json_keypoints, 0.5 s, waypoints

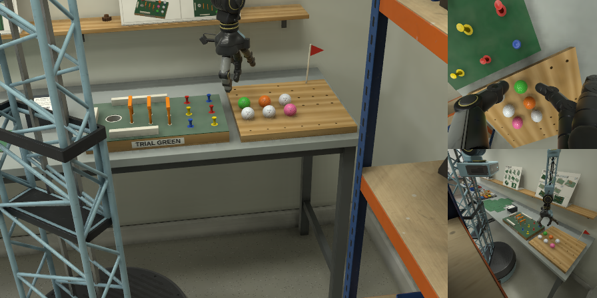R 617 -107 96, 4 0 -100, 98 20 4, 53, tips 0 -39 176, 30 122 159, 0 37 178, -30 125 157. Base. Camera -860 -1033 832, 73 48 -50, 53 -85 -3
{"arm": {"points": [612.1, -106.5, 216.0, 581.3, -114.0, 94.6, 652.9, -99.7, 97.6], "thumb": [0.0, -39.3, 176.1], "index": [30.3, 122.2, 159.3], "middle": [0.0, 37.0, 178.3], "ring": [-30.3, 124.6, 156.8]}, "base": [0.0, 0.0, 0.000]}

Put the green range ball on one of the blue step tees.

{"arm": {"points": [622.1, -130.8, 210.7, 593.2, -153.2, 90.6, 651.1, -107.3, 90.8], "thumb": [0.0, -40.2, 176.0], "index": [30.3, 125.0, 156.6], "middle": [0.0, 37.2, 178.3], "ring": [-30.3, 124.2, 157.3]}, "base": [-0.1, 0.0, 0.000]}
